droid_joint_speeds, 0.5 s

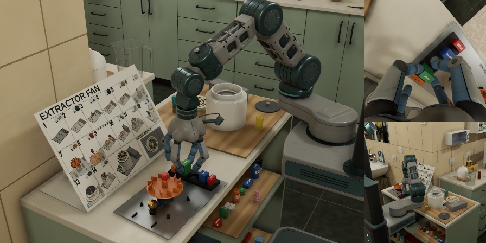R joints 25 -89 34 92 0 53 -22, 403 320 50, 1 2 -100, 7 100 2, 29, tips 0 -19 157, 33 0 158, 0 29 162, -62 0 157. Torso joints 522. Base. Camera -175 1287 797, 46 -75 -47, -86 -51 -1

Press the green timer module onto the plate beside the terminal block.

[0.00, 0.00, 0.01, 0.00, 0.00, -0.01, 0.00, 0.91, 0.000, 0.000, 0.000, 0.000, 0.000, 0.000, 0.000, 0.000, 0.000, 0.000, 0.000, 0.000, 0.000, 0.000, 0.000, 0.000]
